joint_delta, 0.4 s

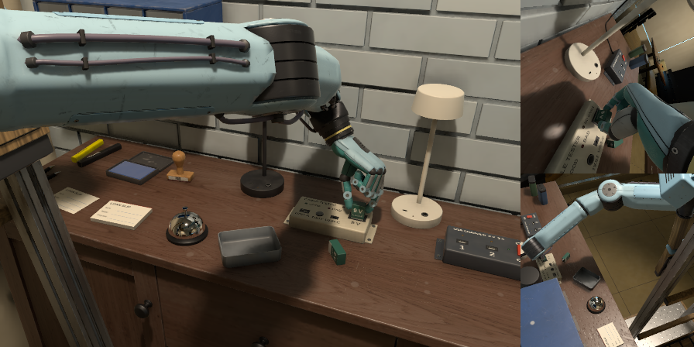R joints -50 95 65 54 68 -92 -77, 513 587 857, 1 -29 -96, 100 0 1, 10, tips 14 29 124, 15 64 125, 7 44 63, -10 43 56, -22 42 51. Torso joints 797. Camera 625 -207 1347, -34 81 -48, 92 38 0

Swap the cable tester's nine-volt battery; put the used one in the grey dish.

R504496500509503498501490t501505499i500496499m499499511r500497509l501497508
